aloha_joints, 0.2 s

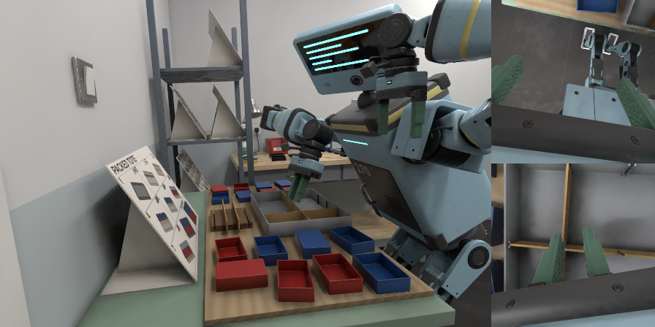R joints 133 3 -95 116 -104 83 96, 396 78 94, 40 12 -91, 31 -95 1, 23. L joints 44 116 38 137 -32 102 -121, 213 297 295, 0 0 -100, 0 -100 0, 110. Torso joints 381. Base. Camera 610 909 344, -8 -98 -16, -99 9 -5
[0.775, 2.023, 0.669, 2.386, -0.552, 1.778, -2.108, 1.00, 2.317, 0.055, -1.658, 2.017, -1.811, 1.450, 1.677, 0.21, 0.381, 0.000, 0.000, 0.000]

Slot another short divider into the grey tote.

[0.774, 2.026, 0.670, 2.385, -0.551, 1.777, -2.109, 1.00, 2.308, 0.137, -1.667, 2.011, -1.819, 1.364, 1.458, 0.17, 0.381, 0.000, 0.000, 0.000]
